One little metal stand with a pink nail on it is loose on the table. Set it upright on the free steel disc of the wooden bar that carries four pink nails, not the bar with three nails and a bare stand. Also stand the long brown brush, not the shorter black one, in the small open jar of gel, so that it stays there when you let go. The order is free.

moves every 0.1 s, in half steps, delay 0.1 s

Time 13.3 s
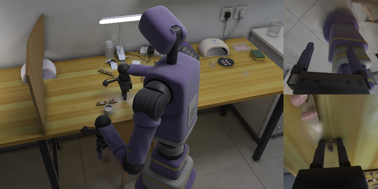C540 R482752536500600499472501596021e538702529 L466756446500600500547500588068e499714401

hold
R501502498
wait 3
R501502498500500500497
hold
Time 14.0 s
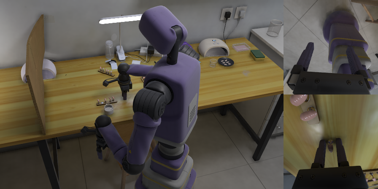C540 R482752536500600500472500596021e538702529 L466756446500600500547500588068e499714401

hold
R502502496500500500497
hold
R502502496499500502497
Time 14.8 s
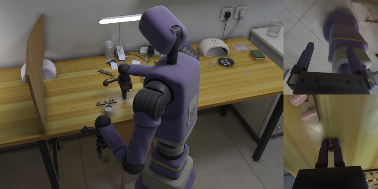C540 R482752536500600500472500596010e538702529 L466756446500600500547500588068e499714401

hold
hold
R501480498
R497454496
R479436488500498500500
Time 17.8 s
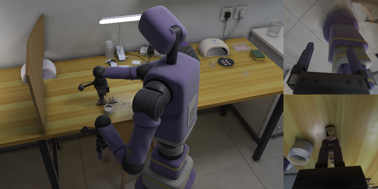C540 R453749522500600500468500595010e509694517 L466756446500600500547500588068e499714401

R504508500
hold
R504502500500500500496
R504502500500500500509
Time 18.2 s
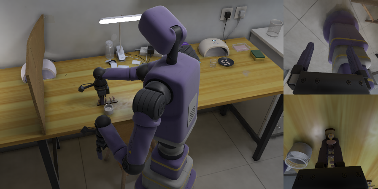C540 R453750522500600500468500595010e509694516 L466756446500600500547500588068e499714401

hold
hold
hold
hold
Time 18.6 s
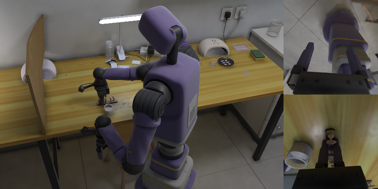C540 R453750522500600500468500595010e509694516 L466756446500600500547500588068e499714401

hold
hold
hold
R503498499
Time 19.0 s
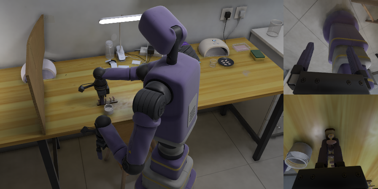C540 R453750522500600500468500595011e509694516 L466756446500600500547500588068e499714401

hold
hold
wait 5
R503498499500500500514
R503498499500500500511
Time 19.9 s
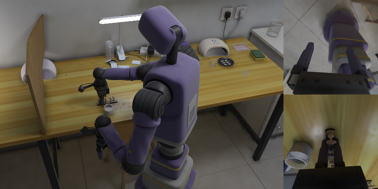C540 R453750522500600500468500595011e509694516 L466756446500600500547500588068e499714401

hold
hold
hold
hold
R505478498
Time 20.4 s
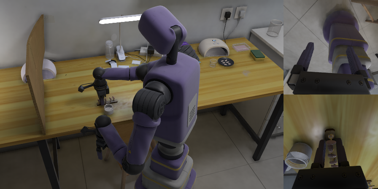C540 R453750522500600500468500595022e509694516 L466756446500600500547500588068e499714401

R507456499
R512436502499504502500
R525426509499508502504
R556444531498518504500
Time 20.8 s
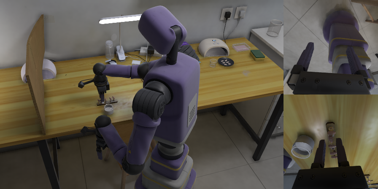C540 R455739523499600500469500595022e513694521 L466756446500600500547500588068e499714401

R584470551499530506508
R597482560499534506500
R598486563499536506503
R598490563499536506500e598498538
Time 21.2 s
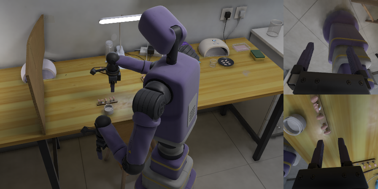C540 R469733532494600500487499599030e527698529 L466756446500600500547500588068e499714401

R598492563499534506503
R600494562501534507500
R601498561501536507500
R601502561502536505500
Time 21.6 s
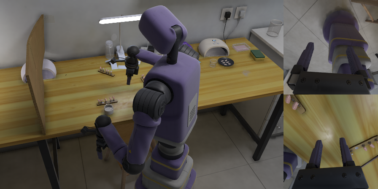C540 R493731548487599502517500598036e556696536 L466756446500600500547500588068e499714401

R600506562503536506500e588480494
R598510563503536506500e576486483
R597514565504536505500
R598516563504536505500
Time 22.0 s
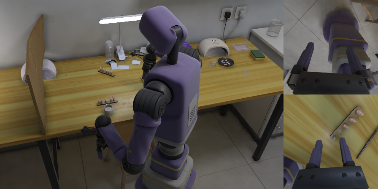C540 R515733563483598507543501590036e574692533 L466756446500600500547500588068e499714401

R595514559506536506500
R587512553506532506500
R573512545505526503500
R555508533504520502500
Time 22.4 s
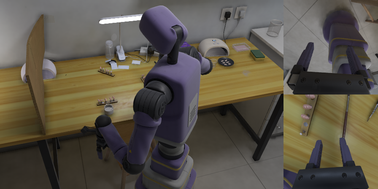C540 R534736576481597515564501577036e582692527 L466756446500600500547500588068e499714401

R537504520502514501500
R518502508
R506500501
hold
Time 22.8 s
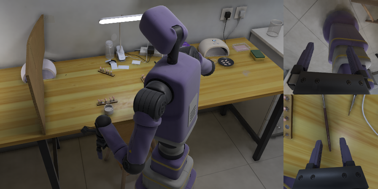C540 R540737580481597517570501572036e583692526 L466756446500600500547500588068e499714401

R501498498500502500500
hold
hold
hold
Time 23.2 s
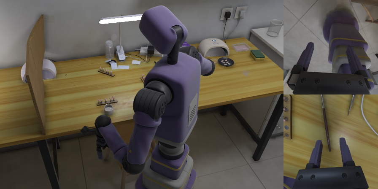C540 R540737580481597517570501571036e582692526 L466756446500600500547500588068e499714401

hold
R500498496
R498498495
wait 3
R492520498500500500497
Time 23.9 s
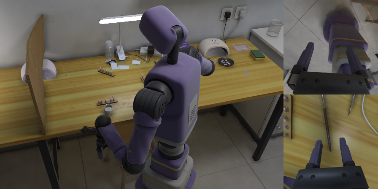C540 R540737580481597517570501571036e582693526 L466756446500600500547500588068e499714401

R483542498500500500496
R486550497502500501509
R491548495502500501497
R497536496
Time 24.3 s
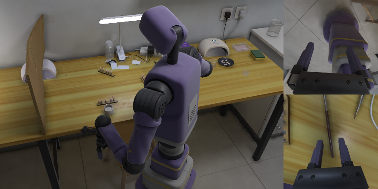C540 R537747580481597517570501571032e579696526 L466756446500600500547500588068e499714401

R499522497
R501510498500500500497
hold
hold
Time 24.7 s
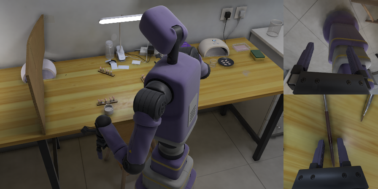C540 R537752580481597517570501571026e578697526 L466756446500600500547500588068e499714401

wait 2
R500498496502500501474
hold
R501498498
hold
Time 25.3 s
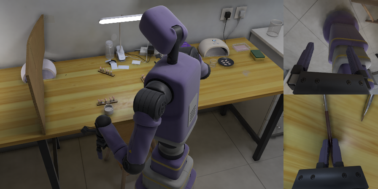C540 R537752579481597518570501571007e578697526 L466756446500600500547500588068e499714401

R501484498
R501460498
R491440484497500496500
R474430456491500491500
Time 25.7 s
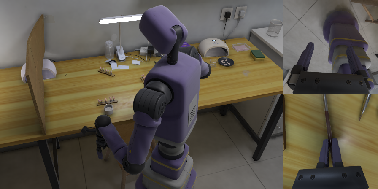C540 R537746579481597518570501571007e580695526 L466756446500600500547500588068e499714401

R461434430485500485500
R448446412480500482500
R441456401477500480500e465484538
R436464396477498480500e458466555
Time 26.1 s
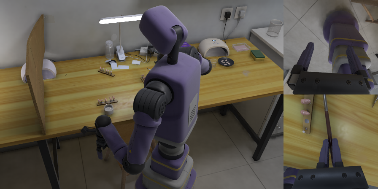C540 R527733563493600507571500571007e576692532 L466756446500600500547500588068e499714401

R435470394475498479500e445458559
R438472393473502478500e424476547
R437472394475502479500e407502528
R434474400475500479500e394514514
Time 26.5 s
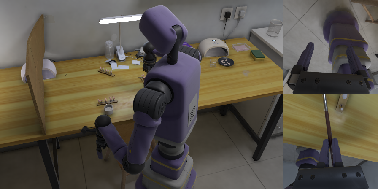C540 R514727543508599492571500571007e566686540 L466756446500600500547500588068e499714401

R431476402476498478500e385510505
R430478400478498478500e384502495
R432480403478500481500e392492488
R441480413480500482500e404484484
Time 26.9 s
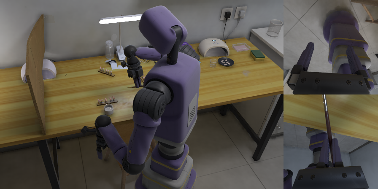C540 R499723522525594476570500571007e542688542 L466756446500600500547500588068e499714401

R454482431483500486500e422482484
R466488454487500491500e445482488
R481494473494502494500e468488492
hold
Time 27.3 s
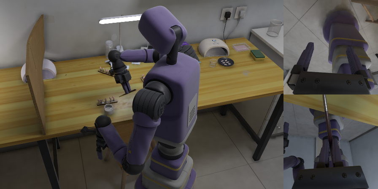C540 R488719507536586465570500572007e525685538 L466756446500600500547500588068e499714401

hold
hold
R501498498
R497498496
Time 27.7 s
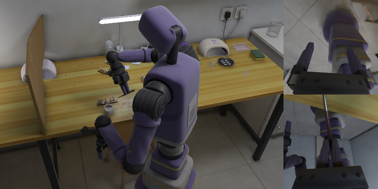C540 R488719506536586464570500571007e524684538 L466756446500600500547500588068e499714401

R486496483496500498500e477494492
R472496468494500494500e459486484
R458496456492500493500e442480473
R450498450492500493500e438478463
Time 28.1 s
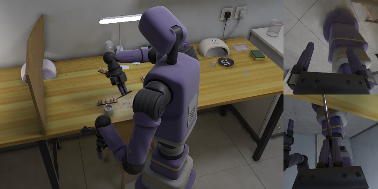C540 R483719501539583461570500571007e516682534 L466756446500600500547500588068e499714401

R460514469e452484467
R473530494498500499500e471496475
R484540509
R488542514
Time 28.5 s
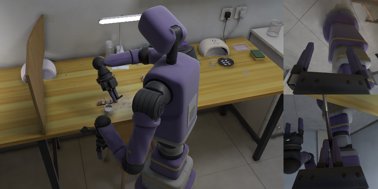C540 R474723496543580458570500571007e509681528 L466756446500600500547500588068e499714401

R491532511
R497520505
R498516504
R498514504
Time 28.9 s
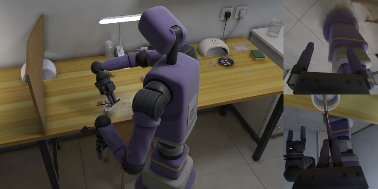C540 R472730498542581458570500571007e507682526 L466756446500600500547500588068e499714401

hold
hold
R504498500
hold
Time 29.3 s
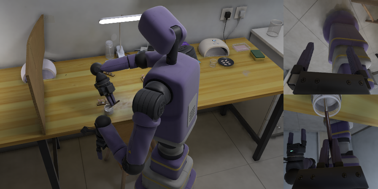C540 R472731499542581459570500571007e507683525 L466756446500600500547500588068e499714401

R503498499500500500531
hold
hold
hold
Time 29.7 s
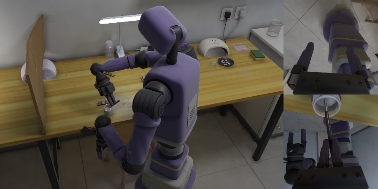C540 R472731499542581459570500571017e507682525 L466756446500600500547500588068e499714401

hold
hold
hold
hold
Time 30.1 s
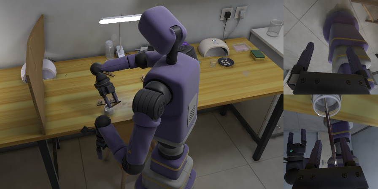C540 R472731499542581459570500571038e507682525 L466756446500600500547500588068e499714401

hold
R504500500
R506500501
hold
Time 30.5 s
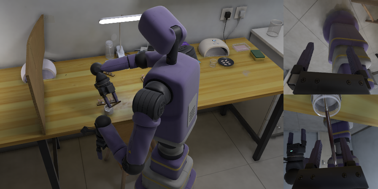C540 R472732499542581459570500571038e507683525 L466756446500600500547500588068e499714401

hold
hold
R497488505
R491476511
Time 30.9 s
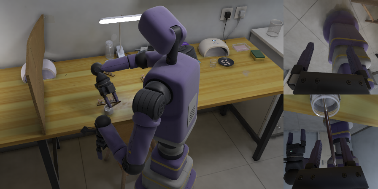C540 R472732499542581459570500571038e507683525 L466756446500600500547500588068e499714401

R487462516
R483452518
R485444519
R489442517
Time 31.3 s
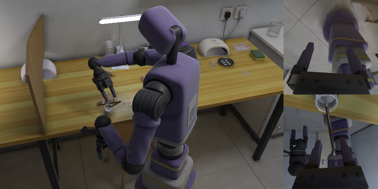C540 R468723503542581458570500571038e504676525 L466756446500600500547500588068e499714401

R491454511
R497470505
R502484501e494484499
Re496488498
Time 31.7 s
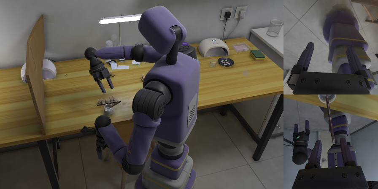C540 R465714505542581458570500571038e502672525 L466756446500600500547500588068e499714401

R504498500
hold
R504500500499498502503
R502504505503490506500
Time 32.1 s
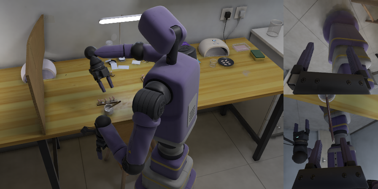C540 R465714505542581459570500571038e502671525 L466756446500600500547500588068e499714401

R499508511507480513493
R495514518508466518500
R492520523511456522489
R490522526513454526500
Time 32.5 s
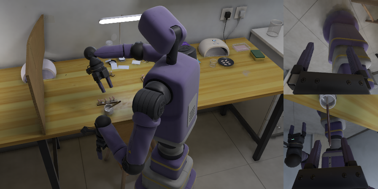C540 R464717509540587471554503584031e501671524 L466756446500600500547500588068e499714401

R489524528514452528496
R486526529512452527500
R485528526511452526497
R485534526505452528500
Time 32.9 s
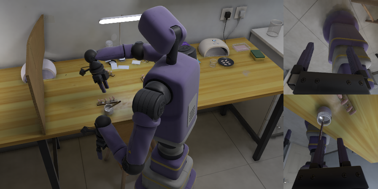C540 R460723515528596492519502598023e503672526 L466756446500600500547500588068e499714401

R484540525501452528497
R485542524501452528500
R487540520499456527500
R490538515498468520500
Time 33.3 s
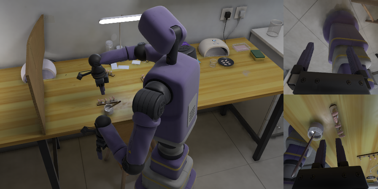C540 R456731520511599500486502599020e506675529 L466756446500600500547500588068e499714401

R495536509499478513500
R500532504500488509500
R502528501498496504503
R503516499500500500500
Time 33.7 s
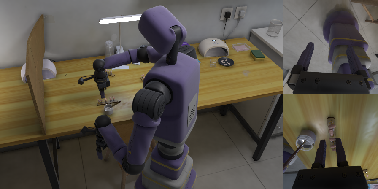C540 R454740522500600499467500594020e509679529 L466756446500600500547500588068e499714401

R503502499500502500495
hold
hold
R504498497502500501504
